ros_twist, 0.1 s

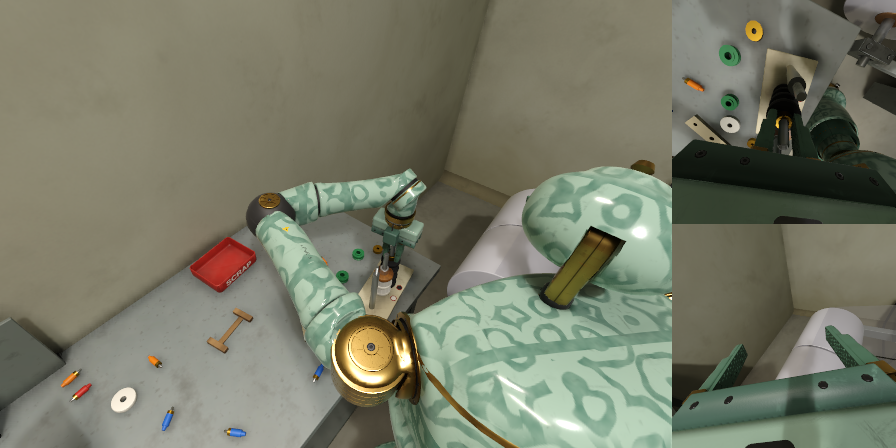R 520 -342 1007, 92 -20 -34, -21 -98 2, 110. L 448 104 929, -1 1 -100, -60 -80 0, 21. Base. Camera -115 312 1594, 72 -8 -69, -11 -99 1

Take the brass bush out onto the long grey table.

right_twist: {linear: {x: 0.000, y: 0.000, z: 0.000}, angular: {x: 0.00, y: 0.00, z: 0.00}}
right_gripper: {position: 0.110}
left_twist: {linear: {x: -0.005, y: -0.001, z: 0.096}, angular: {x: 0.00, y: 0.00, z: 0.00}}
left_gripper: {position: 0.000}
cmd_vel: {linear: {x: 0.000, y: 0.000}, angular: {z: 0.00}}
